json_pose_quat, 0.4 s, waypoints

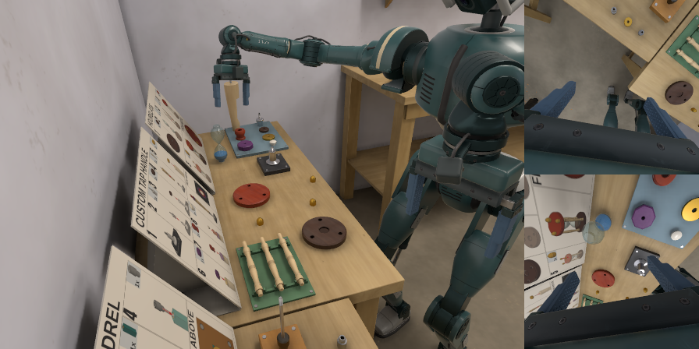R 414 -577 1032, 21 21 -95, -96 -15 -25, 110. L 519 237 1080, 1 0 -100, 0 -100 0, 110. Base. Camera 946 418 1423, -46 -72 -52, -82 57 -7
{"right": {"position": [0.414, -0.577, 1.032], "rotation": [0.152, -0.757, 0.636, -0.013], "gripper": 0.110}, "left": {"position": [0.519, 0.237, 1.080], "rotation": [0.001, -1.000, 0.000, -0.004], "gripper": 0.110}, "base": [0.000, 0.000, 0.000]}

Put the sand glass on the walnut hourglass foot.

{"right": {"position": [0.459, -0.579, 0.995], "rotation": [0.073, -0.713, 0.697, 0.015]}}
